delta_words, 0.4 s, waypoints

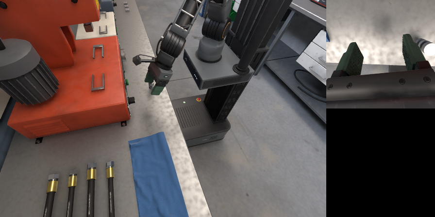R -40 466 465, -41 90 -18, -39 0 92, 70. Camera 578, 1 80 60, 100 -1 0

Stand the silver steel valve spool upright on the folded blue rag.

R left 17 down 18 away 106 ccw 1 tipleft 1 open 1
